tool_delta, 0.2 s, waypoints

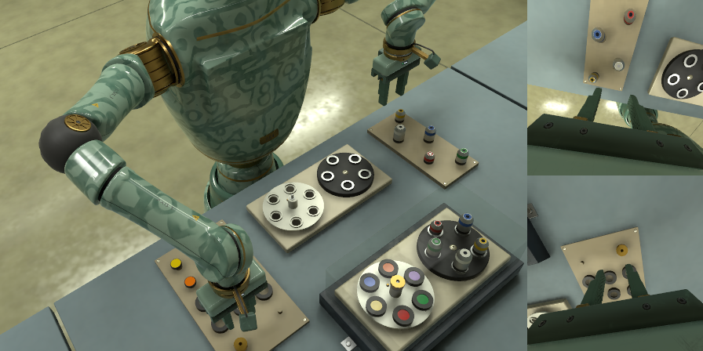R -113 827 408, 0 100 0, -81 0 -58, 36. L 248 779 944, 0 100 0, -81 0 -59, 47. Camera 1764, -6 74 67, 100 8 0

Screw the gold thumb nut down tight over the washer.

R503502505500500507502 L500501500500500499500
